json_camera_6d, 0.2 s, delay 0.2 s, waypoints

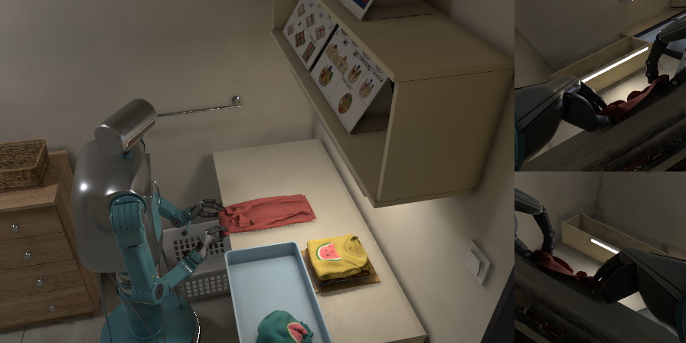R -139 254 1968, 84 -28 47, 4 -83 -56, 14, tips 15 32 125, 21 61 126, 4 61 126. L -165 175 2074, 98 16 -11, -6 79 61, 13, tips 16 -32 125, 21 -61 126, 4 -60 126. Base. Camera 1378, -3 -80 -60
{"right": {"position": [-0.139, 0.254, 1.968], "rotation": [-0.548, -0.485, 0.681, 0.042, -0.829, -0.557], "gripper": 0.014, "thumb": [0.015, 0.032, 0.125], "index": [0.021, 0.061, 0.126], "middle": [0.004, 0.061, 0.126]}, "left": {"position": [-0.165, 0.175, 2.074], "rotation": [-0.183, 0.593, -0.784, -0.055, 0.790, 0.611], "gripper": 0.013, "thumb": [0.016, -0.032, 0.125], "index": [0.021, -0.061, 0.126], "middle": [0.004, -0.060, 0.126]}, "base": [0.000, 0.000, 0.000]}

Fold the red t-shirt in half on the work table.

{"right": {"position": [-0.139, 0.254, 1.968], "rotation": [-0.549, -0.485, 0.681, 0.041, -0.829, -0.557], "gripper": 0.000, "thumb": [0.015, 0.040, 0.125], "index": [0.021, 0.051, 0.126], "middle": [0.004, 0.051, 0.125]}, "left": {"position": [-0.165, 0.173, 2.074], "rotation": [-0.183, 0.593, -0.784, -0.055, 0.790, 0.610], "gripper": 0.000, "thumb": [0.015, -0.041, 0.125], "index": [0.021, -0.051, 0.126], "middle": [0.004, -0.051, 0.126]}, "base": [0.001, 0.000, 0.000]}
